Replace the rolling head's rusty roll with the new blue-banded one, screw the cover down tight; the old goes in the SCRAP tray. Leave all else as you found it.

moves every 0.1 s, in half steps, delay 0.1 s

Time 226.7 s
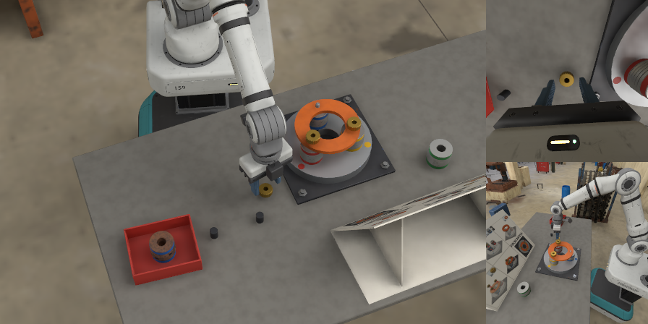C556 R505886492500600500584500555048e475785569

R500514500
R500528500
R500534500
R500528500
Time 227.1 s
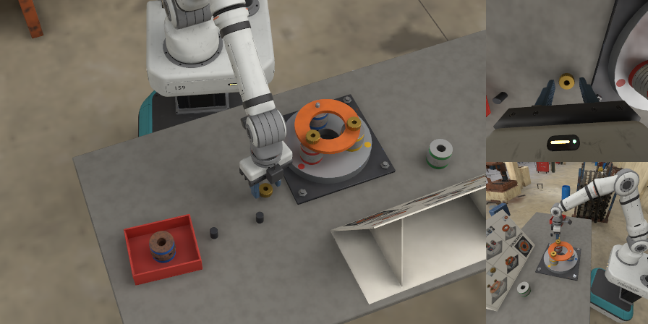C556 R505892492500600500584500555048e476787567

R499518502
hold
hold
hold
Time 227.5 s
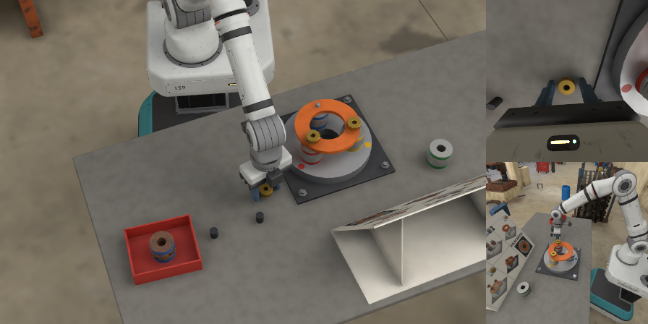C556 R505893492500600500584500555048e476787566

R501498498500500500460
R500498500500500500460
R500500500500500500460
R500500500500500500462
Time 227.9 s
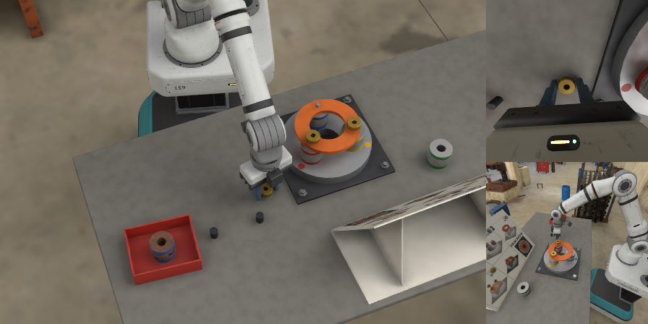C556 R505893492500600500584500555030e476787566

hold
hold
R500496500
R500476500500498500500
R500452500500490500500
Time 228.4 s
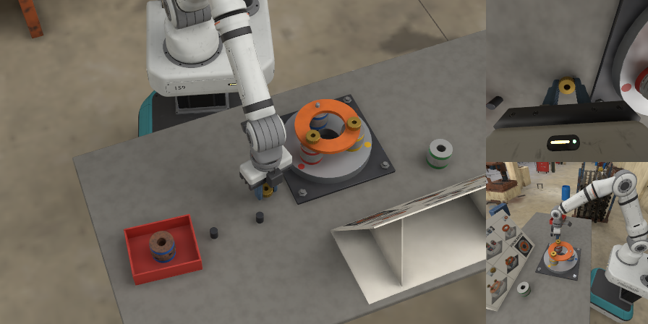C556 R505893492500600500583500555029e476787567

R499428502500458500500
R499414502500424500500
R504410506500406500500
R509418511499402502500
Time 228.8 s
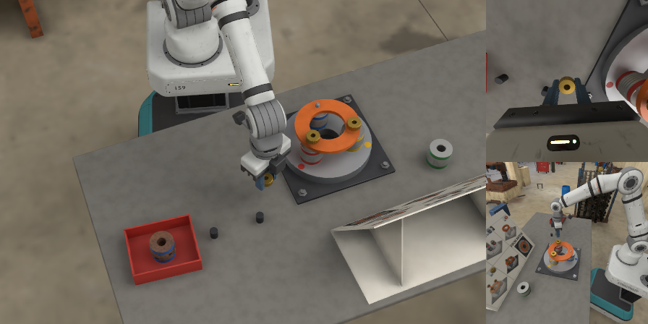C556 R505874493500600500548500588029e473782573

R516432520499402502500
R521442530500402500500
R530456544502402501500
R538468555502404501500
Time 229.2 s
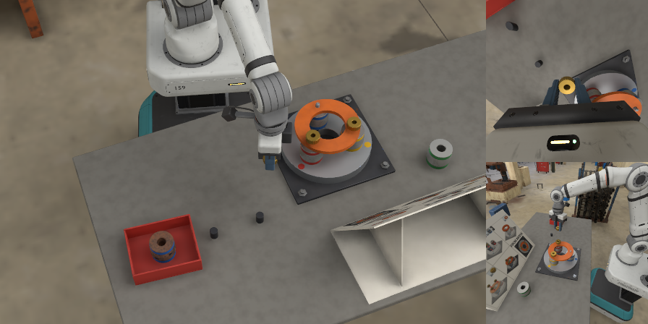C556 R509863498500600500486500599029e473778581

R547482567500404500500
R551490574500402500500
R553496579500402500500
R557498582500402500500
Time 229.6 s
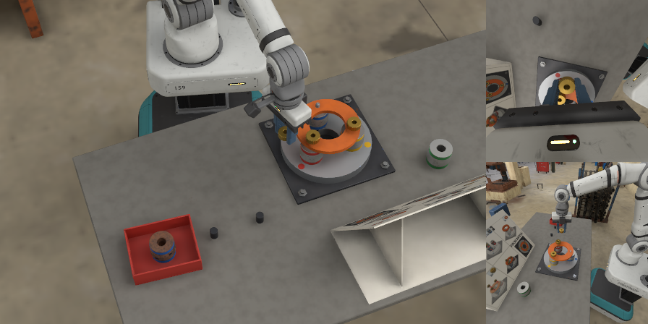C556 R518859512500600500424500565029e474775591

R557498582500402500500
R557500582500402500500
R552508577502408501500
R547514568502420501500
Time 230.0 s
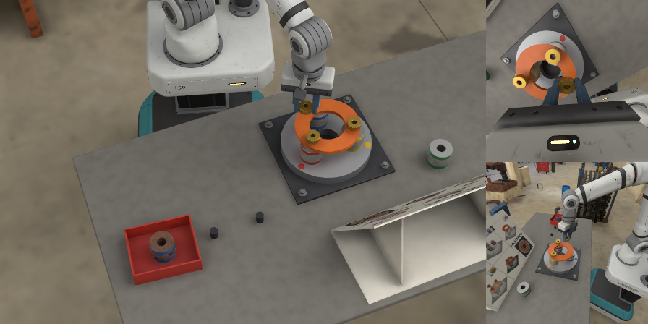C556 R530860530500600499400500497029e474772599

R530526542503448499500
R513534517501478498500
R501526503
R500508500500500500500
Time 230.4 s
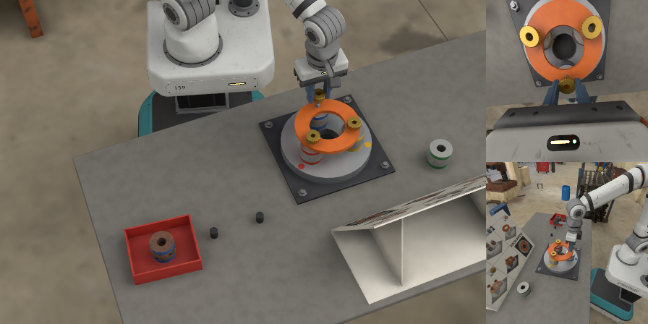C556 R535866538500600500406500466029e475773600

hold
hold
R500506500
R500512500
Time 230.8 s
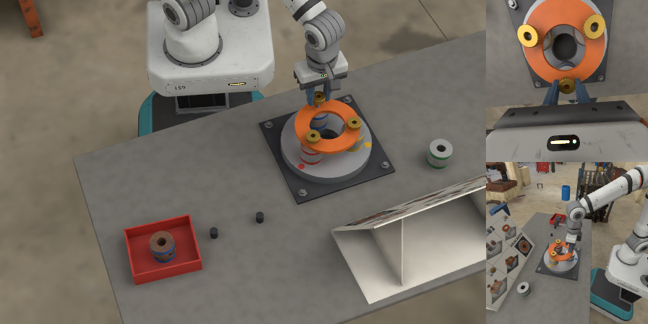C556 R535866538500600500406500466029e476773600

R500512500
R500508500500508500500
R500504500501546498500
R500502500500588500500
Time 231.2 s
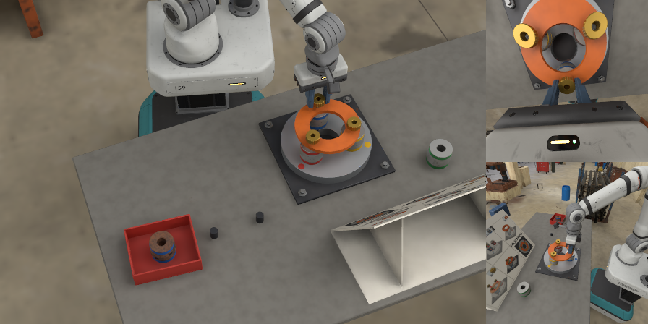C556 R535868538500600500404500472029e476773599

R500502500500608500500
R500502500501612498500
R500502500500614500500
R499502502500614500500
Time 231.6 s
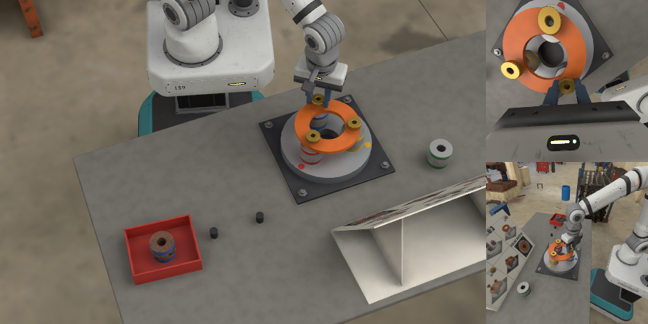C556 R535868538500600500412500548029e476773599

R499502502498614499500
R499502502498614499500
R499502502501614498500
R499502502501612498500
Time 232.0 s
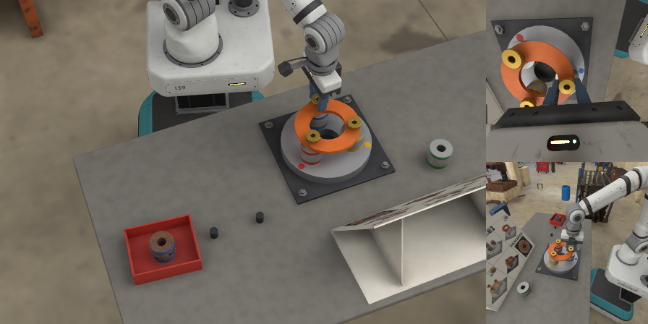C556 R535868538500600500477500597029e476773599

R499502502500612500500
R499502502500614500500
R499502502500614500500
R499502502500614500500
